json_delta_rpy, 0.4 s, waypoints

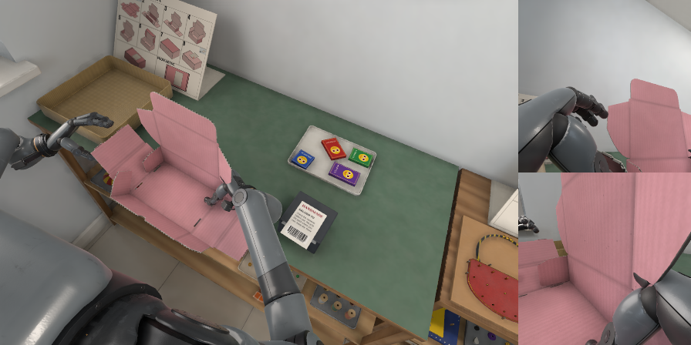R 494 12 26, -16 70 -70, 84 46 27, 62, tips 17 8 120, 27 86 125, 6 86 124, -16 86 121. L 451 312 119, 30 -90 -31, -68 3 -73, 84, tips 16 4 123, 28 -96 125, 6 -96 125, -17 -96 121. Base. Camera 90 -268 773, 56 18 -81, 39 -92 7

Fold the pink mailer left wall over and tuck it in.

{"right": {"position": {"x": -2.7, "y": -1.7, "z": -11.6}, "rotation": {"roll": -0.5, "pitch": -0.6, "yaw": 0.3}, "grip": 0.75, "thumb": {"thumb_x": -12.6, "thumb_y": -10.0, "thumb_z": -1.5}, "index": {"index_x": 0.0, "index_y": -1.3, "index_z": 0.5}, "middle": {"middle_x": 0.0, "middle_y": 0.2, "middle_z": 0.0}, "ring": {"ring_x": 0.2, "ring_y": 0.2, "ring_z": 0.0}}, "left": {"position": {"x": -8.9, "y": -55.4, "z": 22.9}, "rotation": {"roll": -9.3, "pitch": 3.3, "yaw": 7.3}, "grip": 0.85, "thumb": {"thumb_x": 1.1, "thumb_y": -2.6, "thumb_z": 1.0}, "index": {"index_x": -0.3, "index_y": 0.8, "index_z": 0.0}, "middle": {"middle_x": 0.0, "middle_y": -0.5, "middle_z": 0.0}, "ring": {"ring_x": 0.3, "ring_y": -0.2, "ring_z": 0.0}}}
